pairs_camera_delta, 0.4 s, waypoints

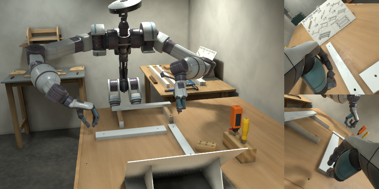R -285 162 1509, 23 92 33, 96 -27 8, 8, tips 22 44 154, 30 73 155, 6 72 154. L 207 93 1512, 4 95 31, -7 -31 95, 0, tips 24 -46 133, 27 -69 135, 9 -56 78. Base. Camera 1496, -3 -95 -31

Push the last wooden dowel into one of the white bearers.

R: position x=+0 y=+0 z=+0 grip=+1 thumb thumb_x=+0 thumb_y=+0 thumb_z=+0 index index_x=+0 index_y=+0 index_z=+0 middle middle_x=+0 middle_y=-1 middle_z=+0 | L: position x=-12 y=-16 z=+56 rotation rx=+1.0 ry=+26.9 rz=+9.6 thumb thumb_x=+1 thumb_y=-5 thumb_z=-2 index index_x=+1 index_y=+5 index_z=-2 middle middle_x=+0 middle_y=+0 middle_z=+0 | base forward=+0 left=+0 turn_left=+0.0
